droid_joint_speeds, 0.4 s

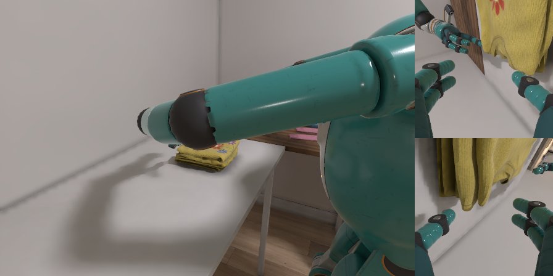R joints 66 51 -73 51 -25 52 58, 621 -192 875, 29 82 -50, -29 57 76, 74, tips 0 -46 145, 12 45 146, -12 45 146. L joints 73 43 -75 67 -28 38 82, 588 5 931, 18 -89 -41, 16 44 -88, 74, tips 0 46 145, 12 -45 147, -12 -45 146. Torso joints 486. Base. Camera 118 694 1229, 44 -82 -37, -88 -48 -1

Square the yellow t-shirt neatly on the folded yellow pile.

[0.00, 0.00, 0.00, 0.00, 0.00, 0.00, 0.00, 0.41, 0.000, 0.000, 0.000, 0.000, 0.000, 0.000, 0.000, 0.000, 0.000, -0.08, 0.05, 0.03, 0.03, 0.01, 0.03, -0.07, 0.42, 0.000, 0.000, 0.000, 0.000, 0.000, 0.000, 0.000, 0.000, 0.000, 0.000, 0.000, 0.000, 0.000]
